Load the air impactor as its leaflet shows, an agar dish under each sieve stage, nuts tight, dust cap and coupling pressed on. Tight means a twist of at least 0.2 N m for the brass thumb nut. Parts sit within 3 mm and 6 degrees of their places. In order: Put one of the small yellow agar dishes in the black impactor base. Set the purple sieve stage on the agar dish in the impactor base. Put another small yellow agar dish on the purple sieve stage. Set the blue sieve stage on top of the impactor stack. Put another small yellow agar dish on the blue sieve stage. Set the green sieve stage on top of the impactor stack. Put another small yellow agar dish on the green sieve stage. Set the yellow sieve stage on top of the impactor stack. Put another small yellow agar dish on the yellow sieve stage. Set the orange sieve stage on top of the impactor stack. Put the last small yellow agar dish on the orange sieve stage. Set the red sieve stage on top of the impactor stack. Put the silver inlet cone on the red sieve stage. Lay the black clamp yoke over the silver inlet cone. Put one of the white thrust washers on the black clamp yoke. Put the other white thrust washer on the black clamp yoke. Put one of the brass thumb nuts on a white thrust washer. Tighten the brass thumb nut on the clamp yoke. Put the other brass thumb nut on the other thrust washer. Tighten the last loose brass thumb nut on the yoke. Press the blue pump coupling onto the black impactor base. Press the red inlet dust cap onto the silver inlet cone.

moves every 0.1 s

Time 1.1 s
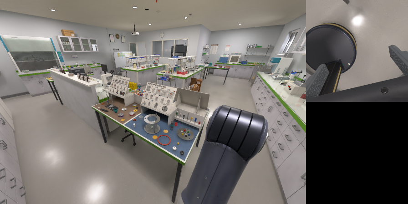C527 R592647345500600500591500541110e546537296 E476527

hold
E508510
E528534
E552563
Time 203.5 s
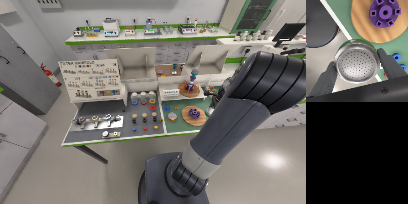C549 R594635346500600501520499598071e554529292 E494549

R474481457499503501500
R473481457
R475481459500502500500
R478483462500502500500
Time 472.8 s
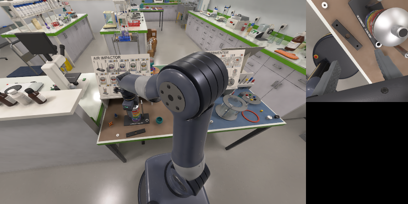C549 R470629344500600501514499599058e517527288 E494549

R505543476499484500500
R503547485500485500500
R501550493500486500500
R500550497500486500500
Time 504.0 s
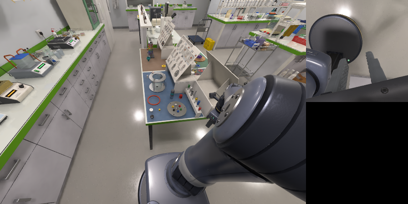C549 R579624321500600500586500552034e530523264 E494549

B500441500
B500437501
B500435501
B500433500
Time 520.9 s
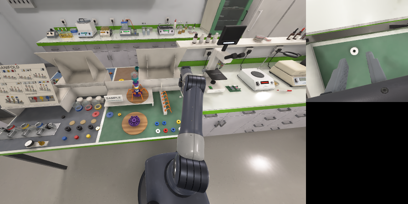C549 R571666429513599502519499402034e550580350 E494549

R500518503501509499500
R500509500
hold
R500499499500500500500
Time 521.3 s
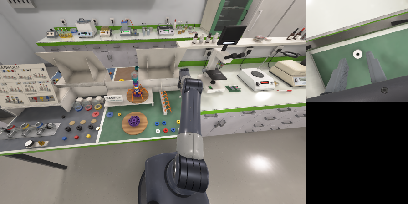C549 R571672431514599501511499401034e550585351 E494549

hold
R500501499
R499509499
R497518500
R497521500501501500500
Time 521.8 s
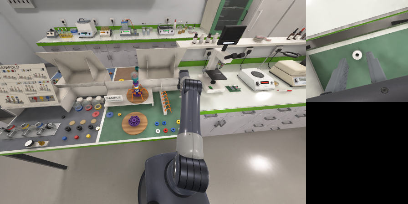C549 R570676431513599501511499401034e549587352 E494549

R499520500
R500517499
R500514498
R500507498
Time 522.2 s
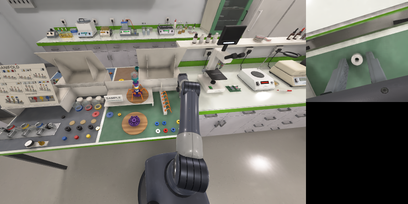C549 R570684431514599502510500401034e549591353 E494549

hold
hold
R500499499500500500480
hold
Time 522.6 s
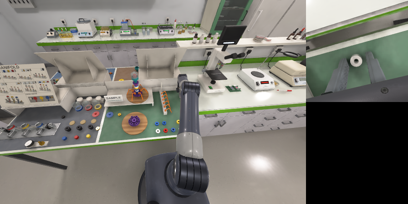C549 R570684431514599502510500401028e549591353 E494549

hold
hold
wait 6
R501499499
hold
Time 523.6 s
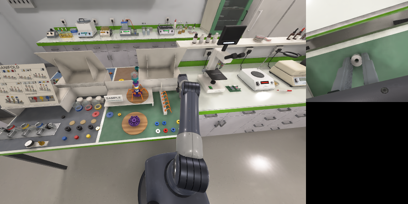C549 R570684430514599502510500401019e549591353 E494549

hold
hold
R500486498
R500474498
R501470499
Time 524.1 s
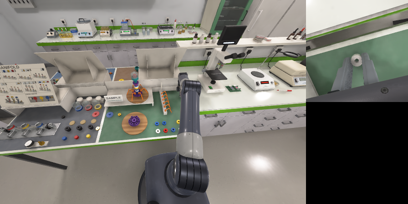C549 R570679430514599502510500401019e549587352 E494549

R501477500
R500486501
hold
R500499499
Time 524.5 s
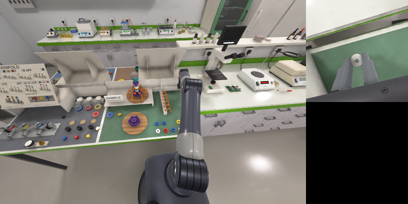C549 R570673431514599501510500401019e549585351 E494549

hold
R501497499500499500500
R501487498500497500500
R501475494500495500500
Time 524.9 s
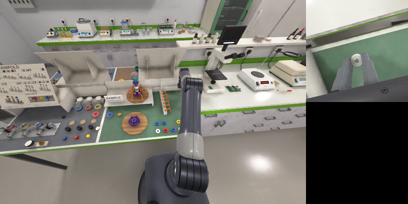C549 R571669430514599502513500401019e549583351 E494549

R501466483500492500500
R502463470500489500500
R503468459500488500500
R504475452499488500500
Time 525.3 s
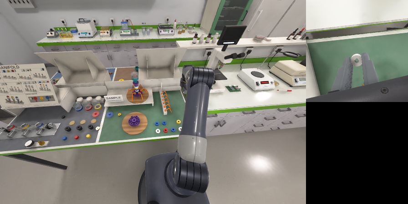C549 R572655416513599505529501404019e549563341 E494549

R505481449499489500500
R506483448499490500500
R505483449500490500500
R504483450500490500500
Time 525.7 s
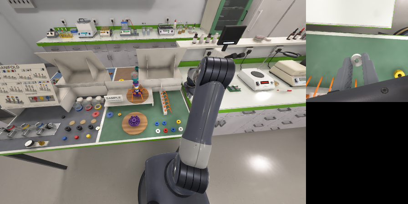C549 R574648395513599507544501410019e549545324 E494549

R503483449499490500500
R503483447499490500500
R504482448499490500500
R504482450499490500500
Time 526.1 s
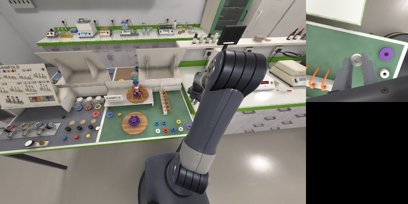C549 R575640372512599508557500418019e547533306 E494549

R504483450499490500500
R505484448500490500500
R506484448500490500500
R506484449499490500500
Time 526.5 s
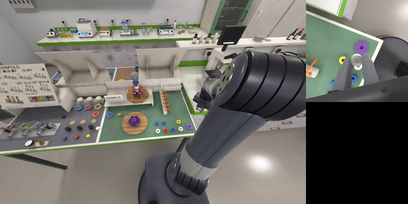C549 R577633350510599511570501428019e543525285 E494549

R506483449499490500500
R505483450499490500500
R505483452499490500500
R504484456499491500500
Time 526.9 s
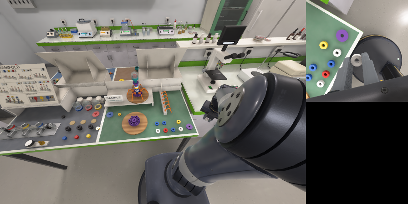C549 R579626329508599512580500440019e534523266 E494549

R503488467499494500500
R503492477499496500500
R503496489
R501498497
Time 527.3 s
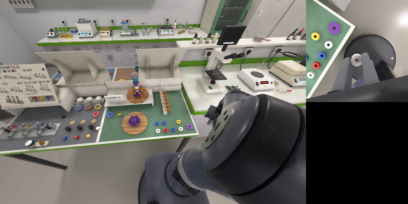C549 R580623321508599512583500444019e528523258 E494549

hold
R500500500500499500500
R501500500
hold
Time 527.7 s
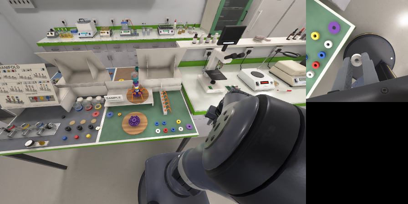C549 R580623320508599512583500444019e527523258 E494549

hold
B500501500
B500505500
B499509500
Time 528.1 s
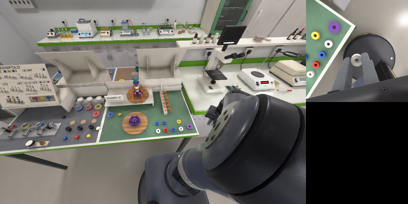C549 R580623320508599512583500444019e528524258 E494549

B499513500
B499517500
B498521500
B498525500
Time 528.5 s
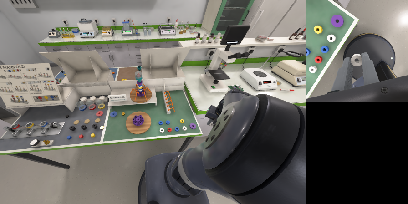C549 R580623320508599512583500444019e529524258 E494549

B498528500
B497532500
B497535500
B497538500
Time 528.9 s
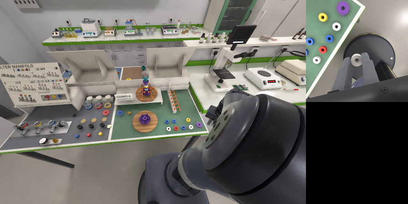C549 R580623321508599512583500444019e529524259 E494549

B497542500
B496545500
B496548500
B496551500
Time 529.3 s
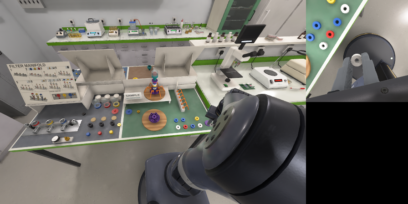C549 R580623321508599512583500444019e530524259 E494549

B496554500
B495557500
B495559500
B495561500
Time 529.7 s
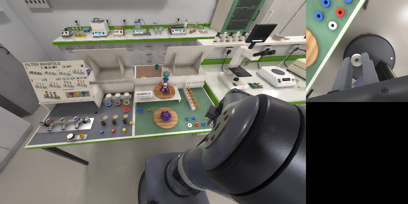C549 R580623321508599512583500444019e531524259 E494549

B495564500
B495565500
B494568500
B494570500
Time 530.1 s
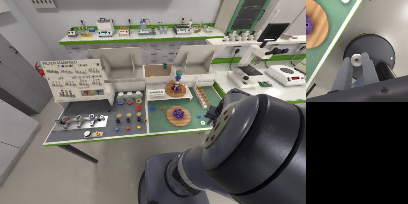C549 R580623320508599512583500444019e531524259 E494549

B494570500
B494571500
B494574499
B494575500
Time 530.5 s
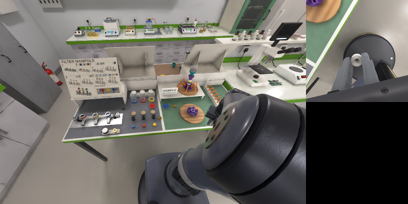C549 R580623321508599512583500444019e532523259 E494549

B494574500
B494575500
B494576500
B494576500
